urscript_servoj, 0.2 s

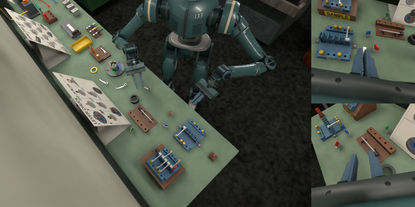R joints 29 43 -23 125 -130 69 12, 501 -156 155, 67 47 -57, 57 -82 0, 24. L joints 40 53 -39 123 -127 58 20, 512 158 152, 67 -47 -58, -57 -82 1, 4. Torso joints 435. Base. Camera 977 170 1062, -39 -20 -90, -32 94 -7
servoj([0.5119, 0.7519, -0.4031, 2.1892, -2.2683, 1.2072, 0.2157]) # right
rq_move(199) # right
servoj([0.7048, 0.9328, -0.6733, 2.1432, -2.2079, 1.0146, 0.3571]) # left
rq_move(246) # left
set_torso([0.435])
set_base([0.000, 0.000, 0.0000])

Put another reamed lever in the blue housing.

servoj([0.7525, 0.8560, -0.6945, 1.9917, -2.1645, 1.0067, 0.2969]) # left
rq_move(255) # left
